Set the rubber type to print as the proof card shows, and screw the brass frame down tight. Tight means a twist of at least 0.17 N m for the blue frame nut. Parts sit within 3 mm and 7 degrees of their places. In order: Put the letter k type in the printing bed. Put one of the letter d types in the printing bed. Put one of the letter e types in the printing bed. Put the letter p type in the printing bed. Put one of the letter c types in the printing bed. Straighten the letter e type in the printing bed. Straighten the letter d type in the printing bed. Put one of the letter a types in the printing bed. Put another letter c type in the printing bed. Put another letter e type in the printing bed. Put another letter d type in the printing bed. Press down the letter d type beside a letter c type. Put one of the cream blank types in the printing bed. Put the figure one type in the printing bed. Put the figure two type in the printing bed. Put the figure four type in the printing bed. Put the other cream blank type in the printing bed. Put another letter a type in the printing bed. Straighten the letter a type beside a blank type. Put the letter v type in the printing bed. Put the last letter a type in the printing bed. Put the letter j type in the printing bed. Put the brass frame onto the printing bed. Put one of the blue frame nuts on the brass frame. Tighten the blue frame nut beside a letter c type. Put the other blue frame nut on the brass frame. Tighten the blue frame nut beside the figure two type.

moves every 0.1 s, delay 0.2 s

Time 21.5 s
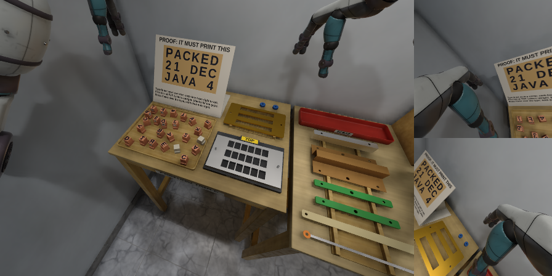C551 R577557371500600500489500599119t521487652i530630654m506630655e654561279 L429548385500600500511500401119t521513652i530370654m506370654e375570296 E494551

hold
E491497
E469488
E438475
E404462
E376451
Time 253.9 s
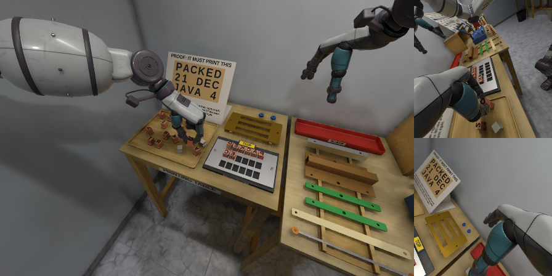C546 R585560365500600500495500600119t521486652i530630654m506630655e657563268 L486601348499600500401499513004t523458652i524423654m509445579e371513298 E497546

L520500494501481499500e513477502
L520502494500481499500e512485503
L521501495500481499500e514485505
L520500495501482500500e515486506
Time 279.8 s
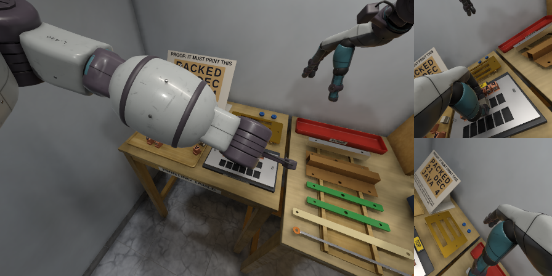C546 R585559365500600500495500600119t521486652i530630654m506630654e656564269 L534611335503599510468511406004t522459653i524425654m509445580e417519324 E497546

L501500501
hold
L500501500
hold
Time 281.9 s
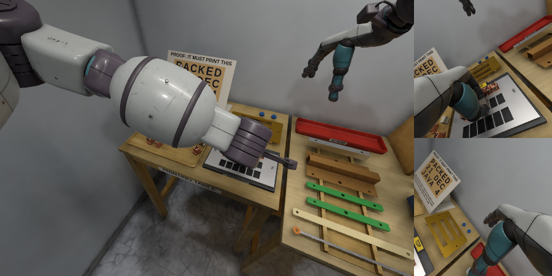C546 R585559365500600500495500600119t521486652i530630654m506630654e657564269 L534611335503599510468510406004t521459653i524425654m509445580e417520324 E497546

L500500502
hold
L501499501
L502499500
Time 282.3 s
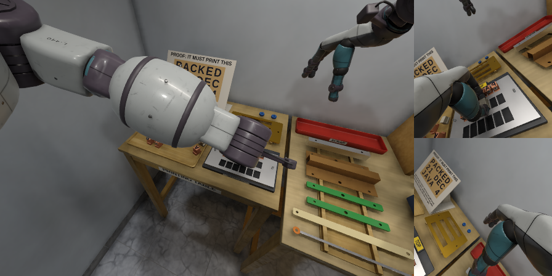C546 R585559365500600500495500600119t521486652i530630654m506630654e656564269 L534611336503599510468510406004t522459653i524425654m509445580e416520324 E497546

L501500499t503487496i502513496m500500499
L500501499
L500502500
hold
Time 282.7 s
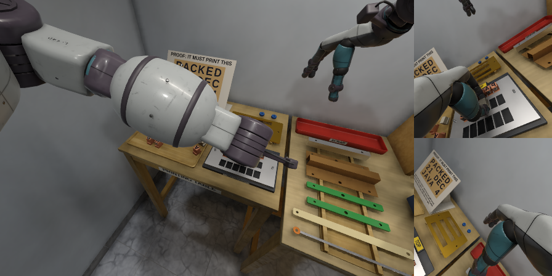C546 R585559365500600500495500600119t521486652i530630654m506630654e656564269 L534611336503599510468510406004t522459653i524425654m509445579e417520324 E497546

hold
L500502500
L500503500
hold
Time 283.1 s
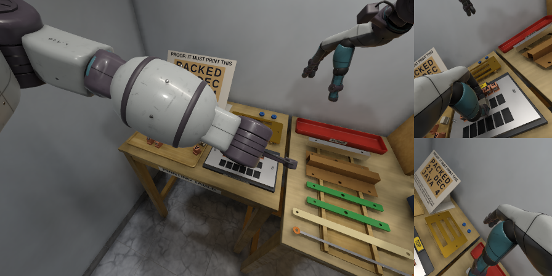C546 R585559365500600500495500600119t521486652i530630654m506630654e657564269 L534611336503599510468511406004t522459653i524425654m509445579e417520324 E497546

hold
L500502500
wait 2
L501501499
L501500498
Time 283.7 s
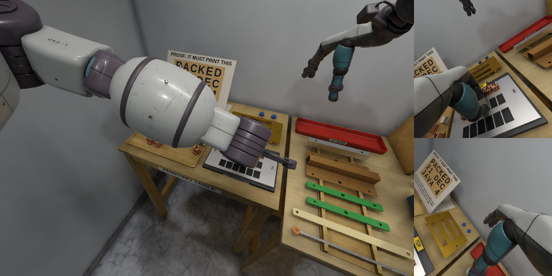C546 R585559365500600500495500600119t521486652i530630654m506630654e657564269 L534611336503599510468511406004t522459653i524425654m509445579e416520324 E497546

L501500497
hold
L500499499
hold
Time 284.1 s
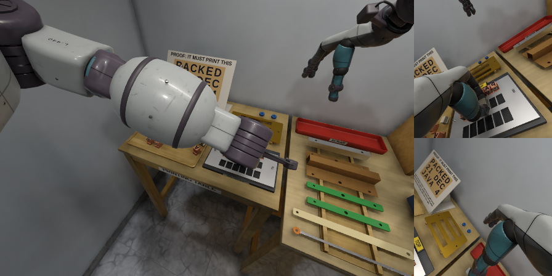C546 R585559365500600500495500600119t521486652i530630654m506630654e656563269 L534611335503599510468511406004t522459653i524424654m509445579e417520324 E497546

L500501500
L500502500
L500502500
hold
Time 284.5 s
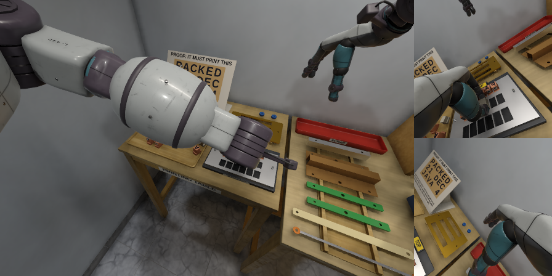C546 R585559365500600500495500600119t521486652i530630654m506630654e657564269 L534611335503599510468511406004t522459653i524425654m509445579e417520324 E497546

hold
L499500499
hold
L500501500
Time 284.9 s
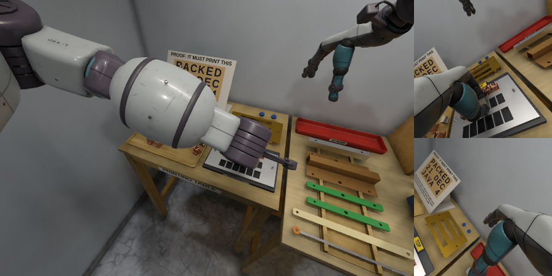C546 R585559365500600500495500600119t521486652i530630654m506630654e657564269 L534611335503599510468511406004t522459653i524425654m509445579e416520324 E497546

hold
L500502500
hold
L500502500
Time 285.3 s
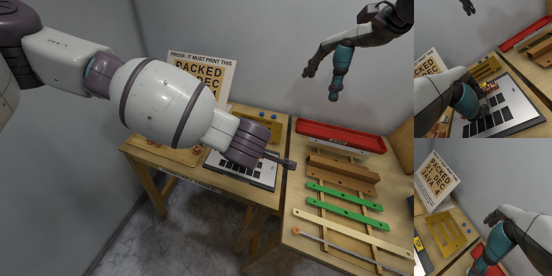C546 R585559365500600500495500600119t521486652i530630654m506630654e657564269 L534611335503599510468510406004t522459653i524425654m509445579e416521324 E497546

L501502501
L501502501499500501500
hold
L500502501499500501500
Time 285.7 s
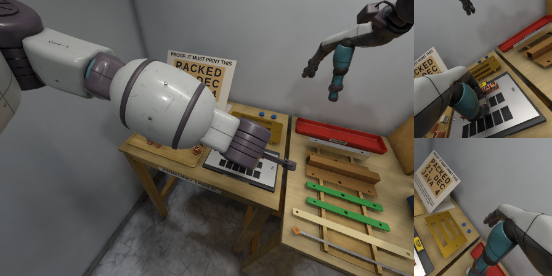C546 R585559365500600500495500600119t521486652i530630654m506630654e657564269 L534612335502600509468510406004t522459653i524425654m509445579e417521324 E497546

L500502501498500500500
L500502501498500500500
L500501500498501501500
L500501500
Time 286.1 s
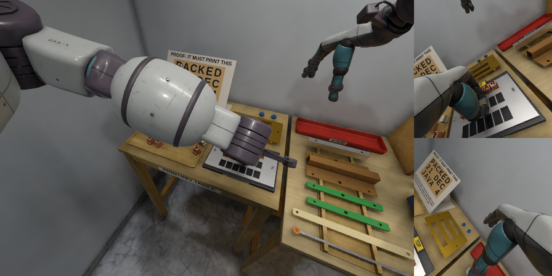C546 R585559365500600500495500600119t521486652i530630654m506630654e657564269 L534612335502600507468507406004t522458653i524424654m509445579e416521324 E497546

L500501500499500501500
L500501500499500501500
L500502500499500501500
L500502500499500500500
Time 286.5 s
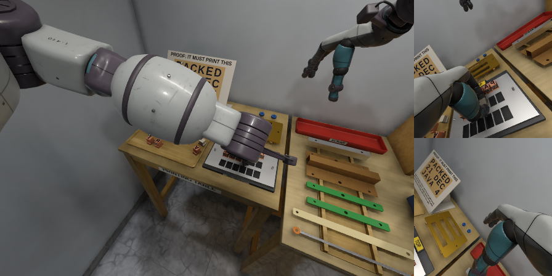C546 R585559365500600500495500600119t521486652i530630654m506630654e656564269 L534612335500600505467505406004t522458653i524424654m509445579e416520324 E497546

L500503500499500500500
L500502500499500500500
L500502500498500501500
hold
